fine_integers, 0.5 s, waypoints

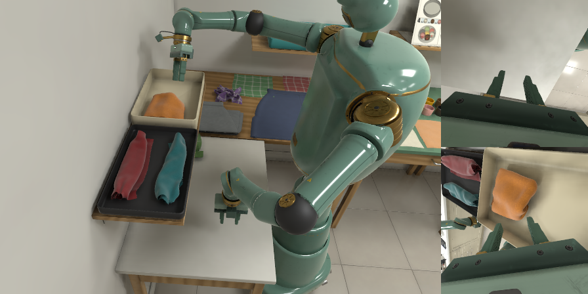R 594 -173 430, 6 53 -85, 49 -76 -43, 52. L 368 235 113, 0 0 -100, -100 0 0, 41. Base. Camera 423 851 1028, -1 -74 -68, -100 -4 5
59444,-17253,42971,-25288,-6392,-2645,5185,36809,23528,11324,22233,-22129,18,4051,0,0,0

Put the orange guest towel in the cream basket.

62094,-18065,40929,-23125,-615,-1163,5185,36810,23520,11306,22232,-22128,19,4051,19,-1,1
